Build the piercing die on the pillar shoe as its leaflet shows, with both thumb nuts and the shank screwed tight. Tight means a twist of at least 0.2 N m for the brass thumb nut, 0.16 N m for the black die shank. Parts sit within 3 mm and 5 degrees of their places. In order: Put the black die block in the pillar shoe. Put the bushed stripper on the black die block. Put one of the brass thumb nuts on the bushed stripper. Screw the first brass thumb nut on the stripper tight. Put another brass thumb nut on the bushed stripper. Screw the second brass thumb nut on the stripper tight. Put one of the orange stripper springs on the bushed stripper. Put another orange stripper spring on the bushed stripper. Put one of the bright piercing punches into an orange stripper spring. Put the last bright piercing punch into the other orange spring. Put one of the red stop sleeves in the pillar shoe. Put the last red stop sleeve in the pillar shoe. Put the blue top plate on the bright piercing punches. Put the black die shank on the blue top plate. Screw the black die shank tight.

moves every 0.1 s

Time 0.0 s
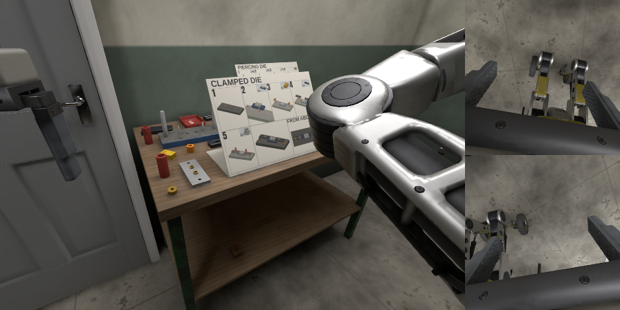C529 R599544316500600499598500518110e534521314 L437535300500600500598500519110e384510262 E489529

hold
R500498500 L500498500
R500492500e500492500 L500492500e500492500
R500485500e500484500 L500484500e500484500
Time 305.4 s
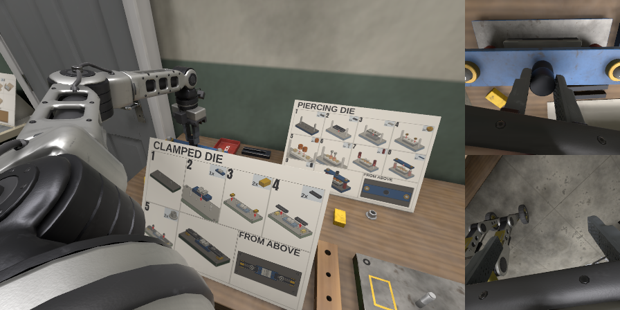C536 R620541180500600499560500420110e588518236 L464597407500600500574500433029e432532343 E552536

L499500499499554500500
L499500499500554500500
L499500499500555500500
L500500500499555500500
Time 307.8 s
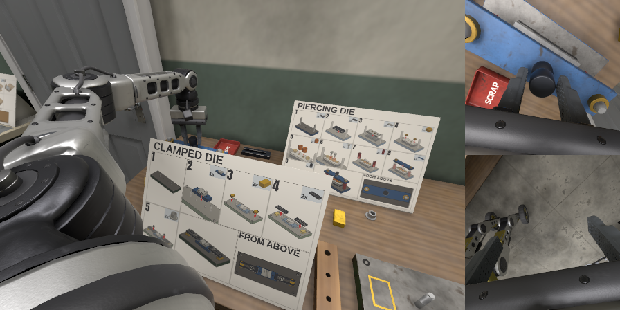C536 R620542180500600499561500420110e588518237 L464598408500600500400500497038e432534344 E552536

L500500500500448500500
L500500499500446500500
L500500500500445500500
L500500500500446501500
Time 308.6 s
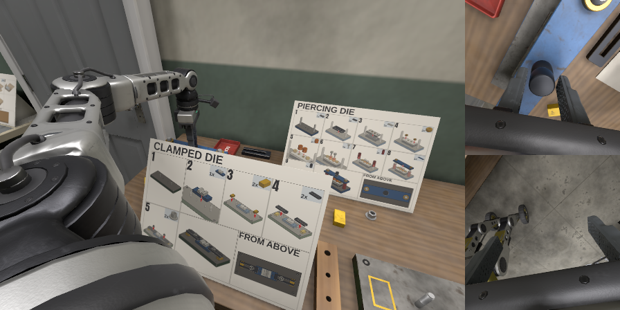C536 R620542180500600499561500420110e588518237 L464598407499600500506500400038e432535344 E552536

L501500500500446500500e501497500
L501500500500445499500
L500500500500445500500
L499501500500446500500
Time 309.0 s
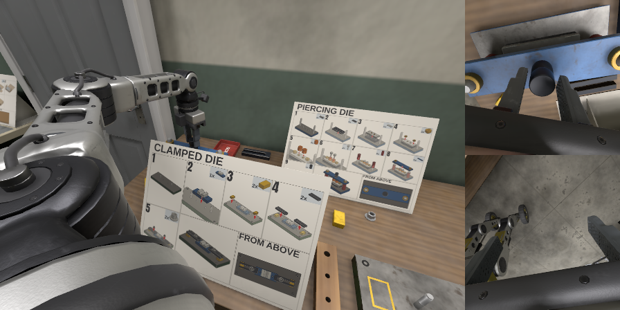C536 R620543180500600499561500420110e588519237 L464599407500600500576500435038e432535344 E552536

L500500500500446500500
L500500500500446500500
L500500500500446500500
L500500499500446500500
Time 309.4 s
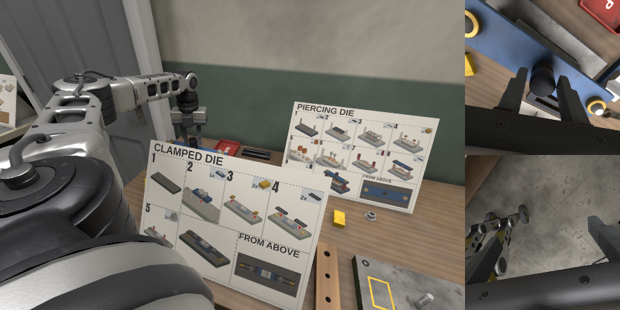C536 R620543180500600499561500420110e588519237 L464599407500600500600500510038e432535344 E552536

L500500499500446500500
L500500500500446500500
L500500501500446500500
Re499500500 L499501500500446500500e500497500
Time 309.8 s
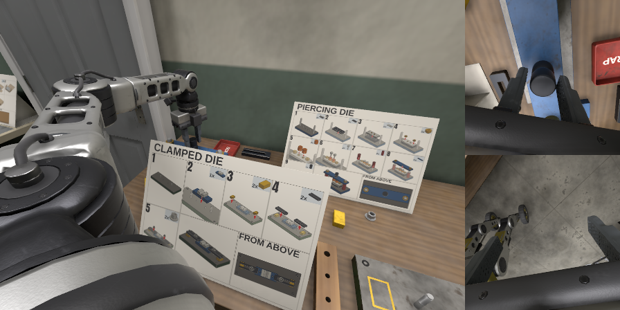C536 R620543180500600499561500420110e588519237 L464599407500600500562500578038e432536343 E552536

L499501500500445500500
L500499500501445500500
L500500500500446500500
L500500500500446500500
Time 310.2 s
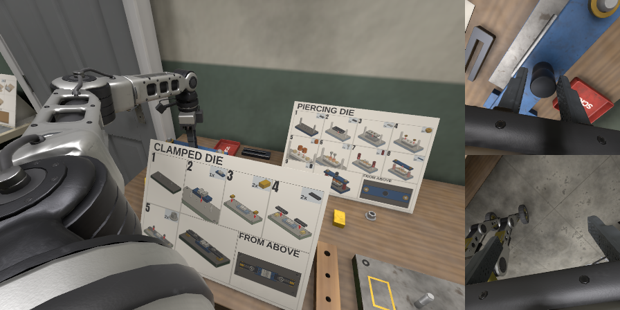C536 R620542180500600499561500420110e588519237 L464599408500600500487500599038e432535343 E552536

L500500500500446500500
L500500500500450500500
L500500500500468500500
L500500500500488500500
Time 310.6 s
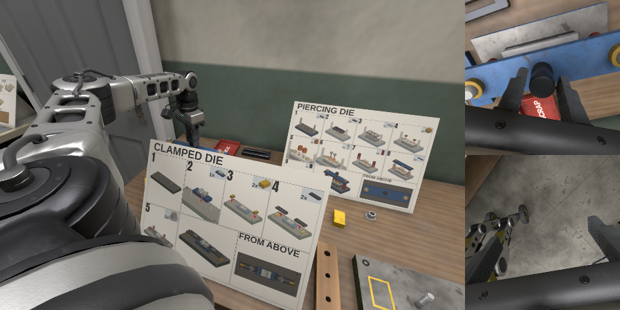C536 R620542180500600499561500420110e588519237 L464599408500600500434500575038e432535343 E552536

hold
hold
L500500500500500500462
hold
hold
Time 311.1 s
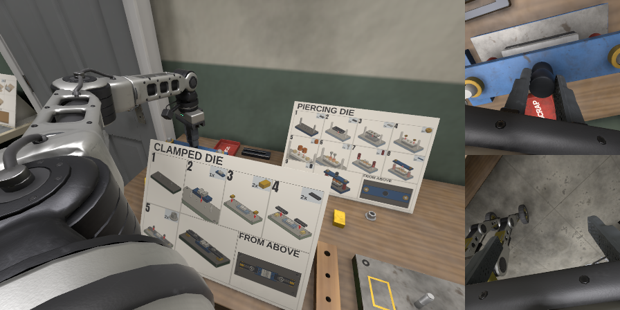C536 R620542180500600499561500420110e588519237 L464599408500600500434500575029e432535343 E552536

hold
L500500500501504500500
L500499500500523500500
L500499500500543500500
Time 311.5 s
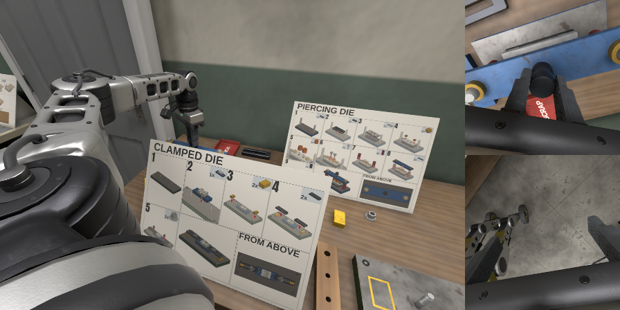C536 R620542180500600499561500420110e588519237 L464599408500600500445500583029e432535343 E552536

L500499500500552500500
L500499500500554500500
Re499500500 L501499499500554500500e499497500
L501499499500554500500
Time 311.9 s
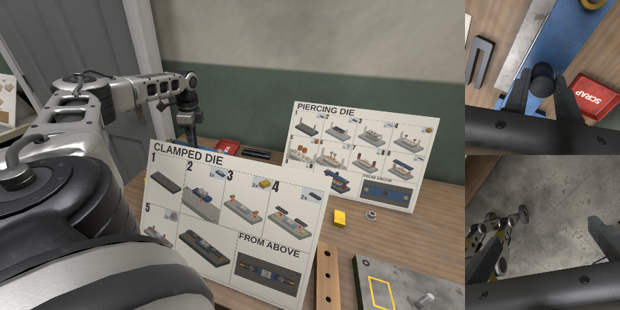C536 R620542180500600499560500420110e588518237 L464598408500600500520500598029e432535343 E552536

L501499499500554500500
L501499499500554500500
L501499499500555500500
L501500499499555500500
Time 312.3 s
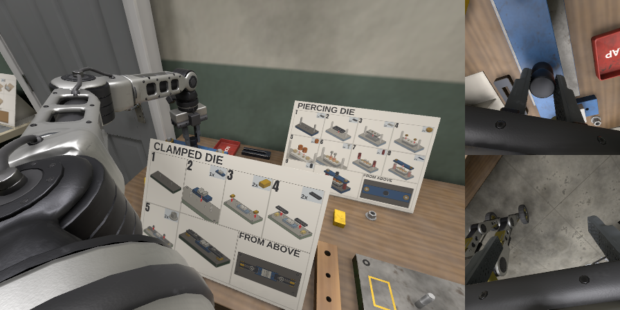C536 R620542180500600499561500420110e588518237 L464598407500600500584500554029e432534343 E552536

L501499499499554500500
L501499499500554500500
L500499498500554500500
Re500501500 L500499499499554500500e501497500
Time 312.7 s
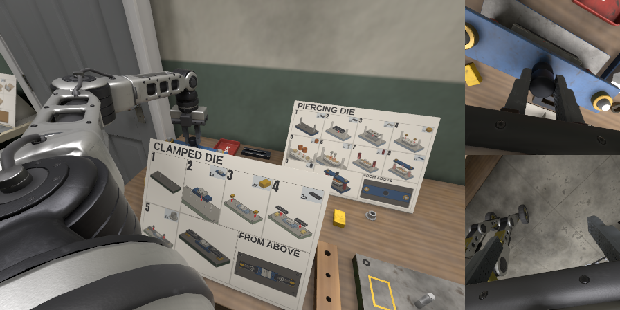C536 R620542180500600499561500420110e588518237 L464598407500600500597500477029e432535343 E552536

L500499499499555500500
L499499499499555500500
L499499498500554500500
L499499498500554500500
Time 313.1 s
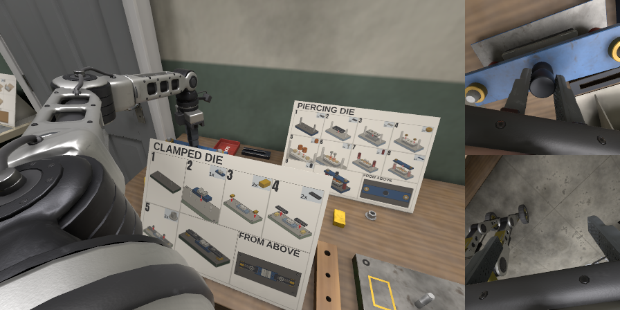C536 R620542180500600499561500420110e588518237 L464598407500600500551500414029e432534343 E552536

L499499499499554501500
L498498499499554501500
L498499499500554500500
L498499499500554500500
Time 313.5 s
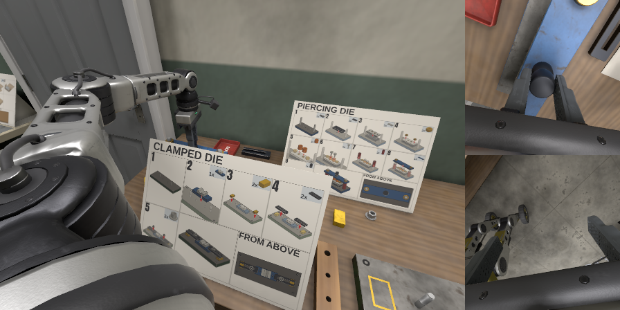C536 R620542180500600499561500420110e588518237 L464598407500600500473500404029e432535343 E552536

L498499500500554501500
Re500501500 L498499500500554501500e501497500
L498499500500554500500
L498498500500554501500
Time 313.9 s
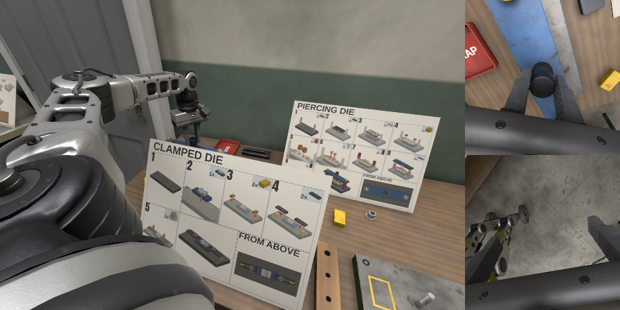C536 R620542180500600499561500420110e588518237 L464598408500600500412500452029e432534343 E552536

L499498500500554500500
L499498500500551500500
L499498500500532500500
L499498500500512500500
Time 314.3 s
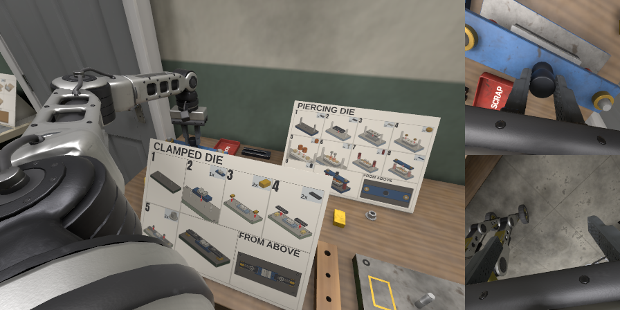C536 R620542180500600499561500420110e588518236 L464598408500600500401500517029e432535343 E552536

hold
hold
L499499500501500500514
L499499500500496500509
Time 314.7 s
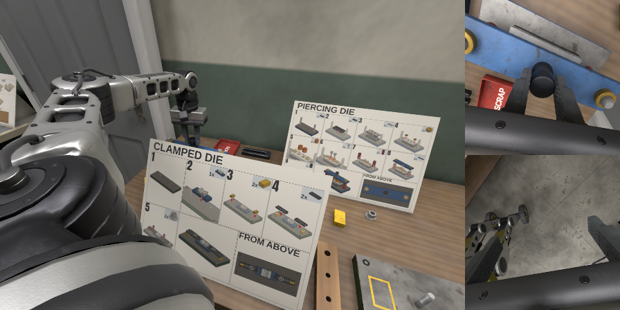C536 R620542180500600499561500420110e588518237 L464598408500600500402500520029e431535343 E552536

L499499500500476500500
L501500500500456500500
L501500500500446501500
L500500500500444500500
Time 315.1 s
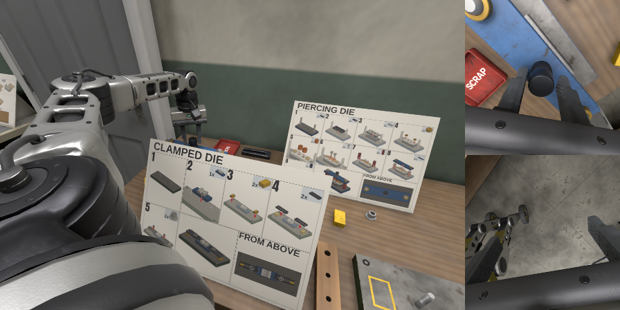C536 R620542180500600499561500420110e588518237 L464598408499600500406500466038e432535343 E552536

Re500501500 L500500501500444500500e502497501
L500500501500444500500
L501499500500444500500
L500501499500444500500
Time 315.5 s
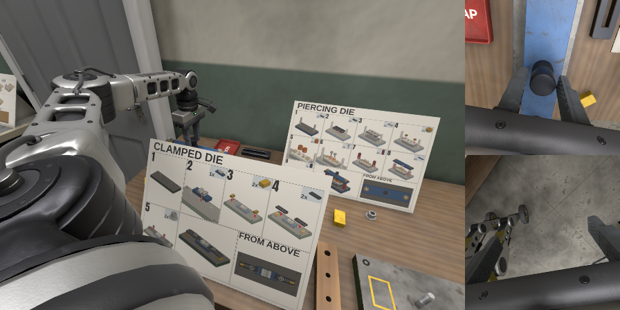C536 R620542180500600499561500420110e588519237 L464598408499600500461500408038e432534344 E552536

L500501500500444500500
L500501500500444500500
L501500500500444500500
L501500500500444500500
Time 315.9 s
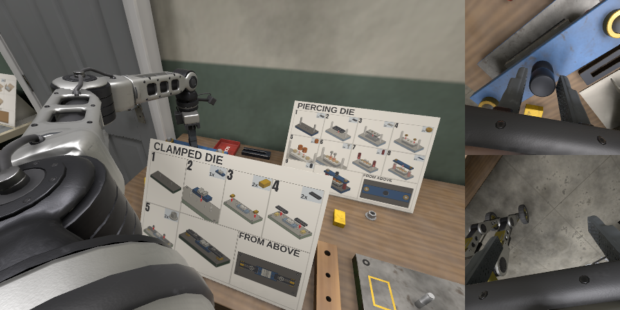C536 R620542180500600499561500420110e588519237 L464598407500600500542500409038e432535343 E552536

L500500500500444500500
L500499499500444500500
Re500501500 L500499499500444500500e500497500
L500500500500444499500
